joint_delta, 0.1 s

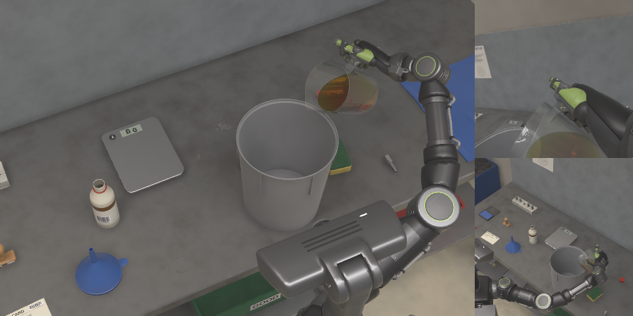R joints 77 130 118 59 -37 -68 -3, 207 -662 407, 70 31 -64, 56 -80 22, 0, tips 62 87 73, 24 49 63, 6 53 60, -14 50 57, -33 49 54. Torso joints 834. Camera 42 505 1637, 20 -56 -81, -94 -33 0

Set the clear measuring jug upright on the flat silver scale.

R451512525518478501517500t499500500i501501498m500500497r500501498l500500500
